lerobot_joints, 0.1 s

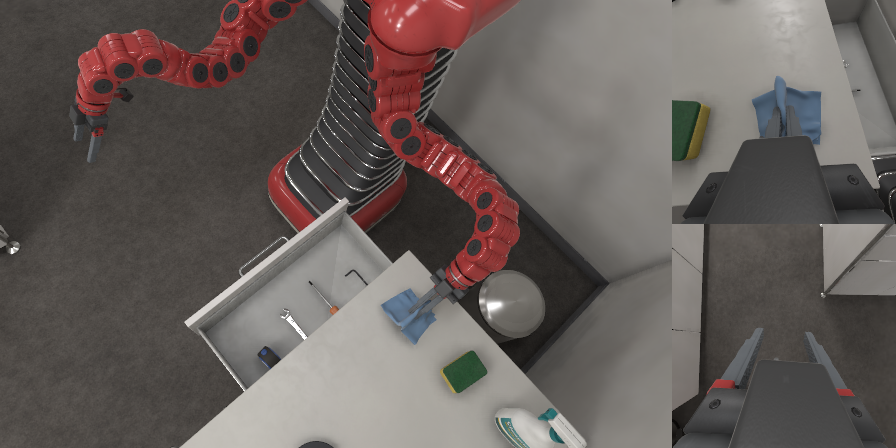R joints 30 18 -28 21 -40 -37 -12, 734 -223 285, 48 -4 -87, -8 -100 0, 60. L joints 63 11 28 23 94 -33 -47, 367 599 218, 67 -2 -74, -3 -100 -1, 6. Torso joints 636. Camera 739 561 1395, -29 -21 -93, -75 66 9
{"right_j1.pos": 30.4, "right_j2.pos": 17.9, "right_j3.pos": -27.9, "right_j4.pos": 20.8, "right_j5.pos": -39.9, "right_j6.pos": -37.0, "right_j7.pos": -11.5, "right_grip.pos": 75, "left_j1.pos": 63.2, "left_j2.pos": 11.2, "left_j3.pos": 27.9, "left_j4.pos": 23.2, "left_j5.pos": 94.4, "left_j6.pos": -33.2, "left_j7.pos": -47.4, "left_grip.pos": 8, "t1.pos": 636.4}

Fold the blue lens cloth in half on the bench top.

{"right_j1.pos": 30.5, "right_j2.pos": 17.9, "right_j3.pos": -27.9, "right_j4.pos": 20.8, "right_j5.pos": -39.9, "right_j6.pos": -37.0, "right_j7.pos": -11.5, "right_grip.pos": 75, "left_j1.pos": 64.5, "left_j2.pos": 12.8, "left_j3.pos": 28.0, "left_j4.pos": 23.6, "left_j5.pos": 96.5, "left_j6.pos": -34.6, "left_j7.pos": -43.5, "left_grip.pos": 7, "t1.pos": 636.4}
